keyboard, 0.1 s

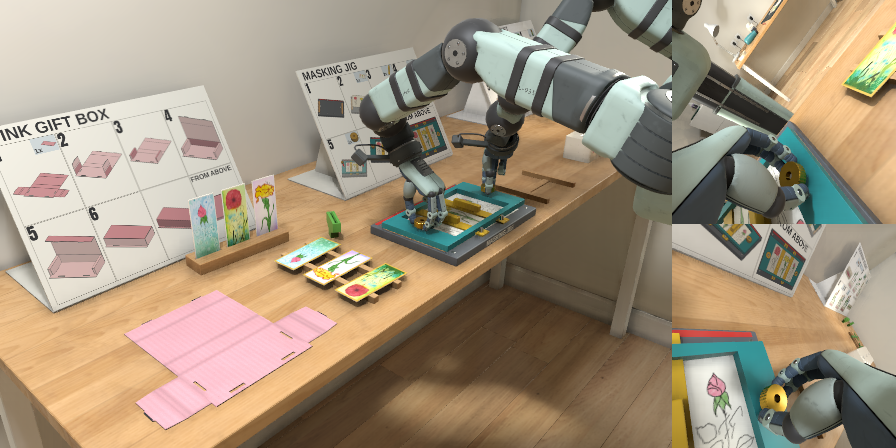R 322 483 1205, -1 100 0, 23 0 97, 22, tips 13 22 104, 20 57 105, 5 55 105, -8 36 47. L 158 483 1032, 1 100 1, -73 0 68, 22, tips 13 -22 104, 20 -56 105, 5 -57 105, -8 -36 47. Base. Camera 531, 0 43 90, 100 0 0

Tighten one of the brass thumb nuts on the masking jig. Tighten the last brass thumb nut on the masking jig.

R> e8 x15 L> e7 x15
